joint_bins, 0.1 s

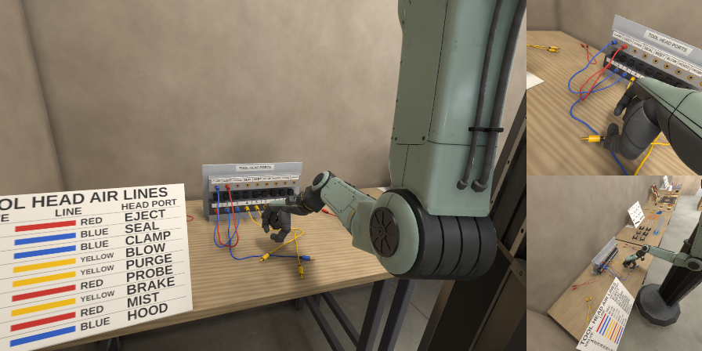R joints 61 -19 102 36 -56 -33, 355 -217 63, 21 22 -95, 81 -58 5, 9, tips 22 36 129, 23 76 130, 8 52 89, -13 49 79. Torso joints 830. Base. Camera 103 386 491, 41 -85 -32, -89 -45 6

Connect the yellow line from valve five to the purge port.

132 129 122 139 126 99 19 128 128 128 128 128 128 128 128 128 128 128 128 128 128 128 128
